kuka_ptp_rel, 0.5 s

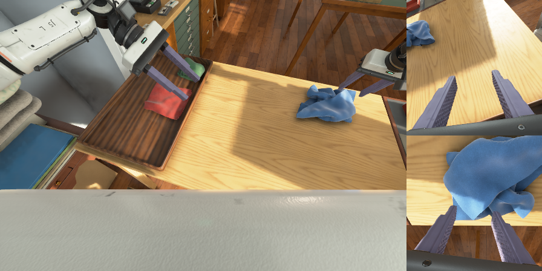R joints 105 66 -121 75 -96 57 -137, 573 -554 94, 35 -20 -92, 49 87 0, 60. L joints 78 36 -75 77 -53 78 -86, 484 41 187, -26 -73 -63, -87 46 -18, 60. Torso joints 353. Base. Head 0 60. Camera 137 0 505, 50 0 -87, 0 -100 0

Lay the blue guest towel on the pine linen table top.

R: PTP_REL {A1 -5.63, A2 -3.16, A3 0.48, A4 -6.23, A5 2.67, A6 -5.05, A7 -2.83}
R: GRIP(62.9)
